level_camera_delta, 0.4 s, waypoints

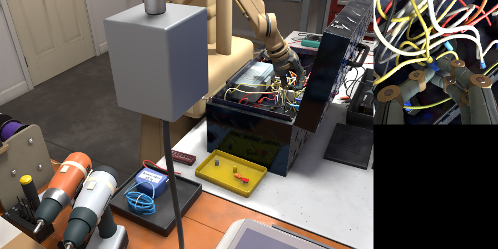R 302 502 957, 50 86 13, 72 -49 49, 0, tips 0 -9 122, 10 7 123, -10 -1 122. Camera 647, -3 54 84, 100 5 0

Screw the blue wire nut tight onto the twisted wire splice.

R501499502473501518501t500505498i500495499m500500500
